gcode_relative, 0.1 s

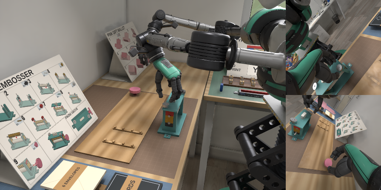R 552 -340 914, 0 1 -100, 50 87 1, 28, tips 15 25 124, 23 69 126, 6 68 126, -10 40 66, -21 39 60. L 456 -9 890, 0 -1 -100, 85 -53 0, 34, tips 15 -22 124, 24 -71 125, 6 -71 125, -10 -40 66, -21 -39 59. Base. Camera 459 859 1295, 9 -90 -42, -99 -10 1

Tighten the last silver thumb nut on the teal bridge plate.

T1 G91 G1 X0.0 Y0.0 Z0.0 A0.0 B0.0 C0.0 S28.3
T2 G91 G1 X-2.9 Y-5.7 Z0.3 A0.0 B-0.1 C7.7 S34.0
